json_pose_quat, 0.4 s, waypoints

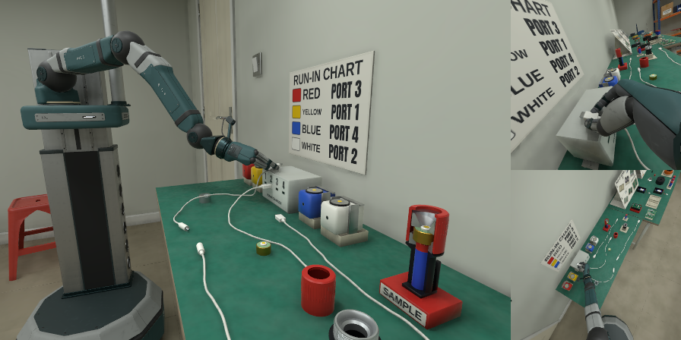R 519 645 901, -4 88 -47, 100 4 0, 2, tips 15 35 124, 16 60 124, 6 44 63. Base. Camera 1272 363 1060, -94 28 -21, 29 96 -1
{"arm": {"position": [0.519, 0.645, 0.901], "rotation": [0.371, -0.594, -0.619, -0.355], "gripper": 0.002, "thumb": [0.015, 0.035, 0.124], "index": [0.016, 0.060, 0.124], "middle": [0.006, 0.044, 0.063]}, "base": [0.000, 0.000, 0.000]}

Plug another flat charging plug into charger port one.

{"arm": {"position": [0.519, 0.646, 0.898], "rotation": [0.401, -0.580, -0.592, -0.391], "gripper": 0.000, "thumb": [0.015, 0.039, 0.123], "index": [0.017, 0.055, 0.123]}}
